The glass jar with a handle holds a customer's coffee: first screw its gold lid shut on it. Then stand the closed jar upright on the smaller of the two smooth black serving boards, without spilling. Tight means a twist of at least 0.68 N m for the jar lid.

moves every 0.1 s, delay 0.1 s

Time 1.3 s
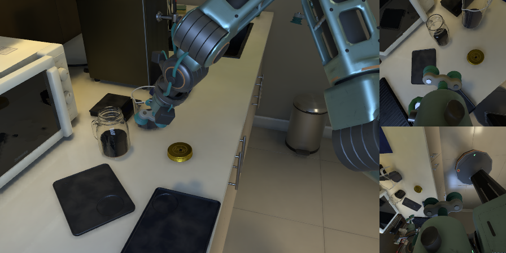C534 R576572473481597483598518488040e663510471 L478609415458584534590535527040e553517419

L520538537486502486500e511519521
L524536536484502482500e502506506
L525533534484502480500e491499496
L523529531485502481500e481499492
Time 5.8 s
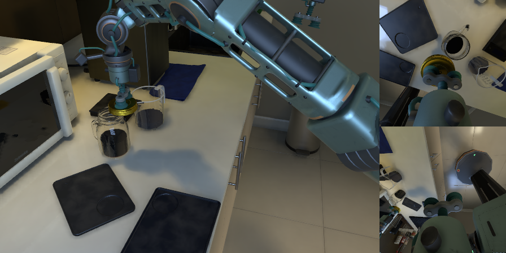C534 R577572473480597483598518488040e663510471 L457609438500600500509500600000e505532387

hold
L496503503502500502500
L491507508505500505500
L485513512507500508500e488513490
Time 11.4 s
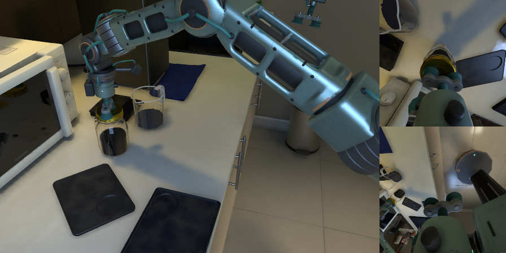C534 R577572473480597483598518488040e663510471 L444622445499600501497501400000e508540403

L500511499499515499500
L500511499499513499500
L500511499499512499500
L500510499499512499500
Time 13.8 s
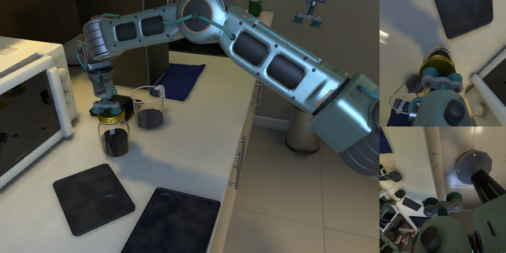C534 R577572473480597483598518488040e663510471 L443623447500600501400500508000e508547408

L497512501500533499500
L497512501500535499500
L498511500500535500500
L499511501501534499500
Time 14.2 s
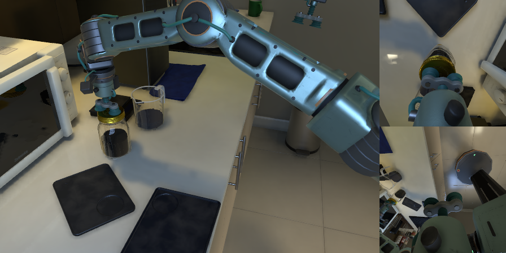C534 R578572472480597483598518488040e663510471 L444623447500600500413500549000e507550409

L499511501500528499500
L498511501500520499500
L498511500500512499500
hold
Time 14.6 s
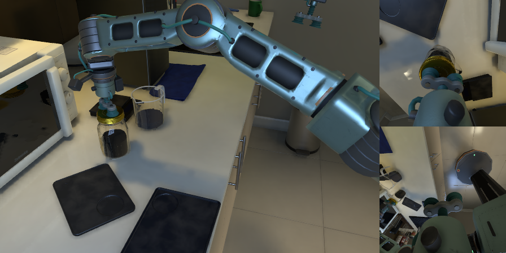C534 R578572472480597483598518488040e663510471 L444623448499600500439500579000e507552410

hold
R495502501500500501500 L497509500
R488510498500498505500 L497501500
R479520496499497511500 L499491500500499499500
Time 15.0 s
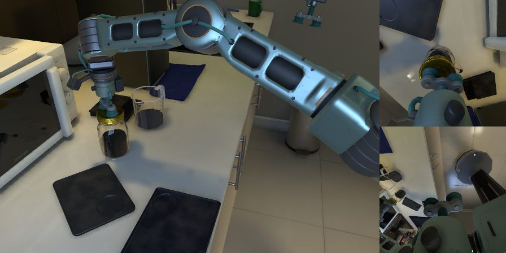C534 R577572472480597484598519488040e663510471 L444624448499600500442500582000e507552410

R469530493499495517500 L508482501501491500500
R465536491499494523500 L521476501501482501500
R463539488500494527500 L532480500500474501500
R461541487500495529500 L537487500500469501500
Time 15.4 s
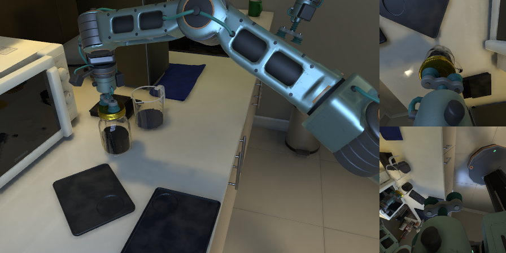C534 R564583470461590481592539495040e662519481 L447619448500600500432500574000e511545412

R456543486500495528500 L538493499500466501500
R453545485500496526500 L538496497500466500500
R454544485501497525500 L539498495500466500500
R456543484501498524500 L540498495500467501500
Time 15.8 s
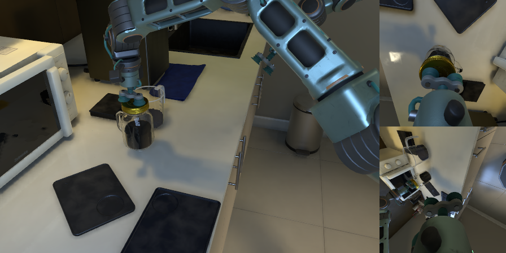C534 R547601464432569477571570501040e654537493 L463616448500600500406500535000e526532417

R456542484500499523500 L540498494500469501500
R456542484500499522500 L537499494500471500500
R455543483500500521500e465572496 L531502495500476500500
R455544483501500521500e465575488 L523504496500482501500
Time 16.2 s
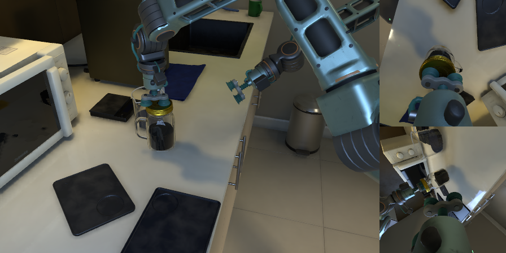C534 R528618458414545475546589502040e640561496 L479617445500600501400500490000e538523418

R458541484501500520500e469573481 L514507497499489501500
R463535486500500518500 L508511498499494501500
R472528489500501514500 L504513499
R480520491501501510500 L502512500
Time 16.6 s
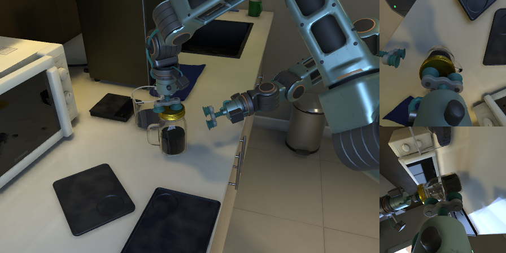C534 R511634451405521475521598503040e627589489 L485620444500600500404500471000e542521419

R489511495501501506500 L501506500
R495505497
hold
L500502500499500500500
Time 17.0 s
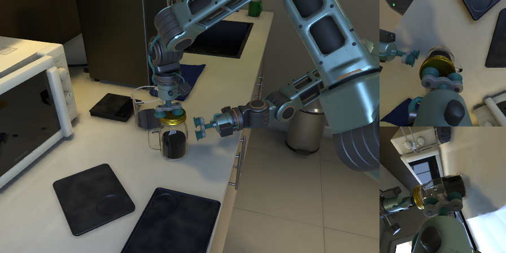C534 R505640449404512476511599503040e622600483 L486623444500600501404500471000e542522420

hold
hold
R499501500500500501500
R497502499
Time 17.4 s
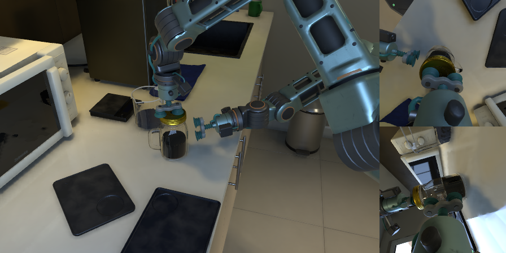C534 R505640449404512476511599503040e622600483 L486623444500600500404500471000e542522420

R496503498499500501500
R496503498499500502500
R497504498
R497504498500500501500
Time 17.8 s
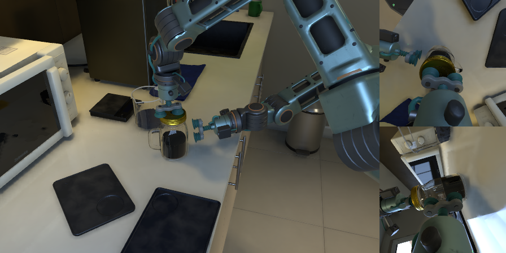C534 R504641448403509476509600502040e621602481 L486623444500600500404500471000e542522420

R496504498499500501500
R496504498499500502500
R496503498500500502500
R497503498500500502500
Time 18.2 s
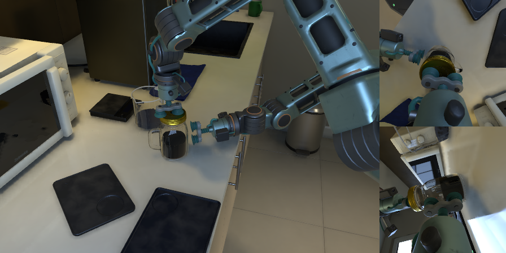C534 R502643447403507476507600502040e620605479 L486623444500600500404500471000e542522420

R496504498500500501460
R496504498499500501500
R496503498
R495501499500500501500
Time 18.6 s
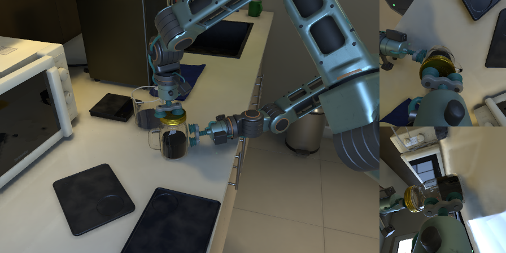C534 R501644446403505476505600501040e619607476 L486623444500600500404500471000e542522420

R494500499
R495500499
R501500501 L500499500
hold
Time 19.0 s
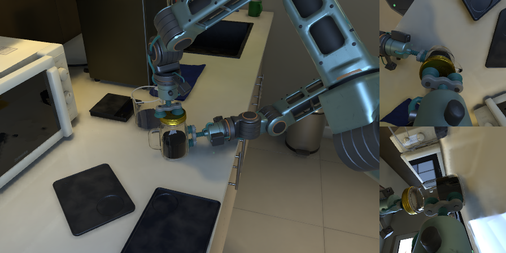C534 R499644446403504476504600501000e618609474 L486623444500600500404500471000e542522420

hold
hold
R500500499
hold
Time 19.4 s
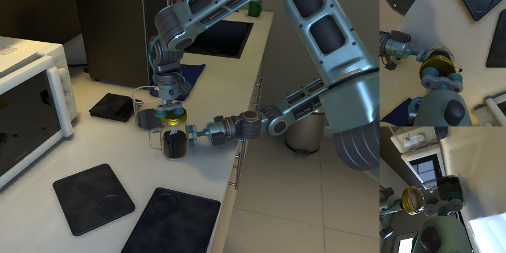C534 R499644446403504476504600501000e618608475 L486623444501600500404501471000e542522420

hold
R499500499
R498500499
hold
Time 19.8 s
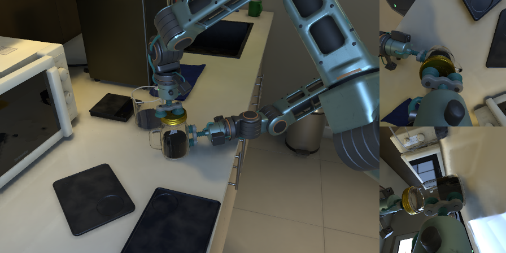C534 R499644446403504476504600501000e618608475 L486623444501600500404501471000e542522420

R498500499
hold
hold
L500500500500502501500
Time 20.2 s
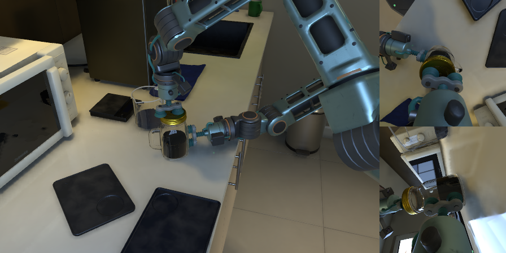C534 R499644446403504476504600501000e618608474 L486623444500600500404500471000e542522420

L500503500500508501500
L500506501500515501500
L499508501500524501500
L499509501500531500500
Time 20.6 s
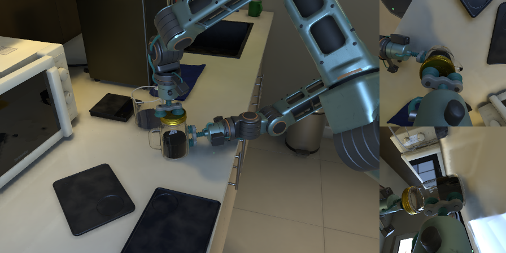C534 R499644446403504476504600501000e618609474 L486623444500600501402500481000e542523420

L499509501499535500500
L499510501500534500500
L499511500500529500500
L499511499500523500500
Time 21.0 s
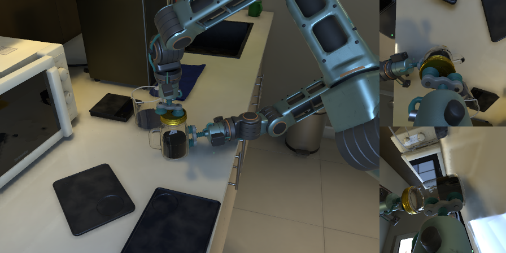C534 R499645446403503476503600501000e617609473 L486623446500600500404500527000e543526423

L499511499500521500500
L499511499500520500500
L499512499500520500500
L499512499500520500500
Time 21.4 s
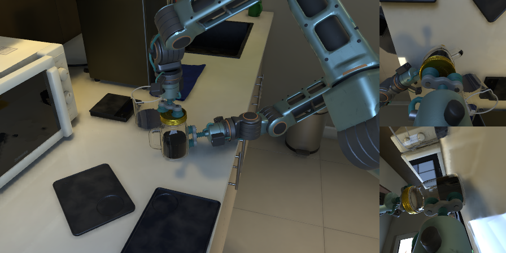C534 R499644446403503476503600501000e617610472 L487624446500600500416500555000e543528425

L499512499500520500500
L499512499500520500500
L499512499500516500500
R497503500500500500500 L497501500500499500500
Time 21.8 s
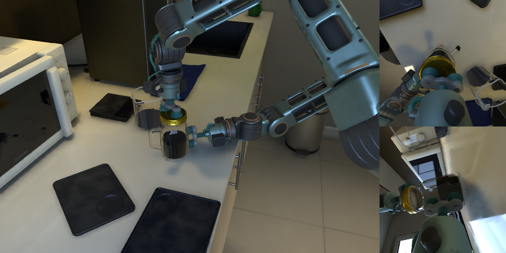C534 R500644445403504477504600501000e616610472 L487624447500600500433500574000e544529427

hold
hold
hold
hold
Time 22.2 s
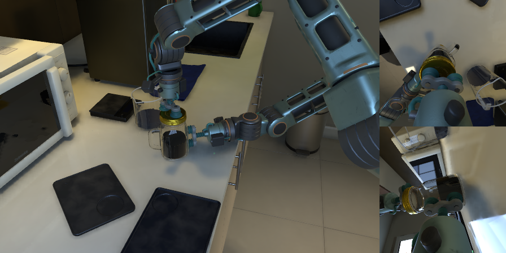C534 R499644446403504477503600501000e616610472 L487624447500600500432500573000e544529427

R499502498500500500530
R499502498500501500500
R500503497
R501502497 L498500500
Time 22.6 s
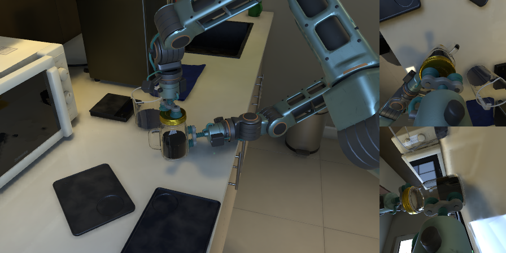C534 R499644446403503477503600501000e616610472 L487624447500600500432500574000e544529427

R508500500501500499500 L498492500
R515497503501499497500 L496484498
R521490505503499489500 L486479491
R525481507505499481500 L477480482
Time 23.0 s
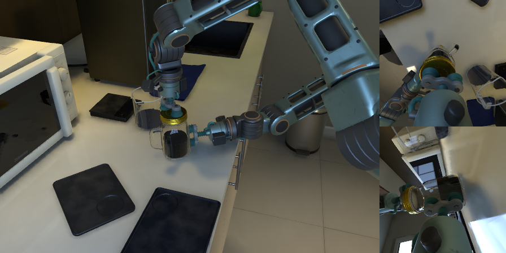C534 R501643446403506478506600501040e618606476 L487622446501600500432501573000e545528426

R525470508506499475500 L474486474
R525468507507500472500 L468491468
R520471505507500472500 L461496463
R514477502507500475500 L457499461501500501500
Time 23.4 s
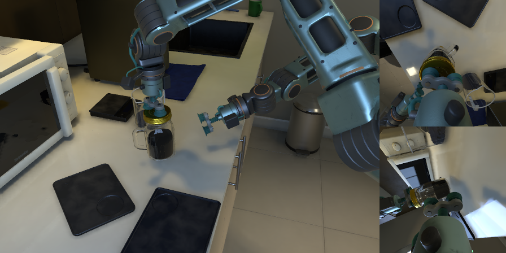C534 R511634448410538478537593508040e623580486 L475617436500600500432501573000e538526420

R510483502505500481500 L457498461
R509487502503500487500 L459496462
R507492503501500493500 L462495464
L463496465
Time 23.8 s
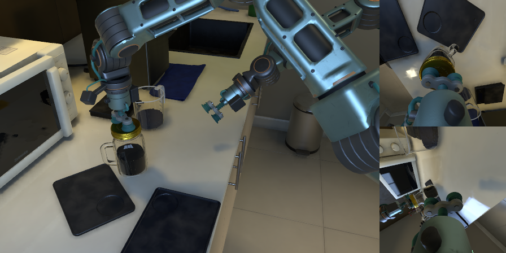C534 R515626449424562481560578515040e623561483 L457617420501600500432501573000e524528411

L464497467
R499500499 L468498471
L475499478
L483500484
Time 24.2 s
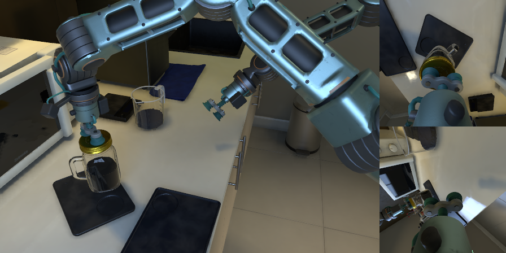C534 R515626449425564482562577515040e623560483 L442616406501600500432501573000e511532400

L492504491
L498508497
hold
L500500500
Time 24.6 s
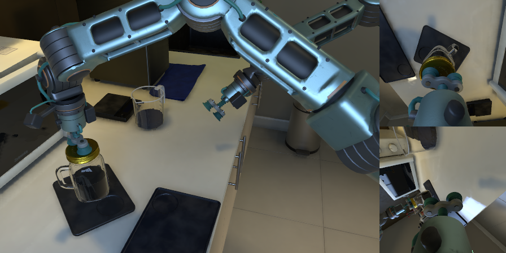C534 R516626449425564482562577515040e622560483 L437619402500600500432500573000e507536397

hold
hold
hold
hold
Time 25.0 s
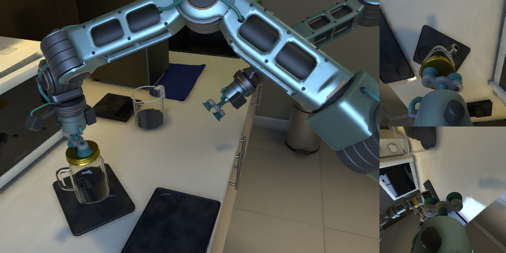C534 R516626449425564482562577515040e622560483 L437620402500600500432500573000e507536397

L500499500
L501500500
L501501500
L500502500
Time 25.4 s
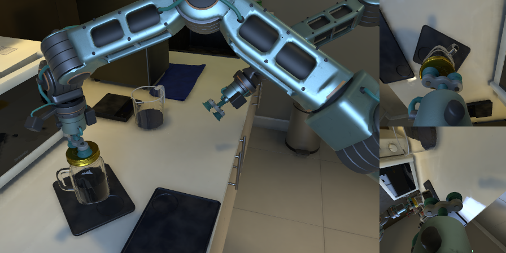C534 R516626449425564482562577515040e622560483 L437620402500600500432500573000e507536397

L500502500
L500502500
L501498500
hold
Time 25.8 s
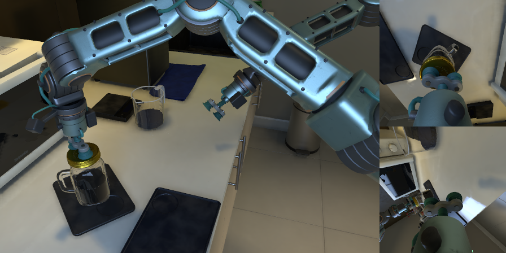C534 R516626449425564482562577515040e622560483 L437621402500600500432500573000e506537398

hold
hold
L500498499
hold
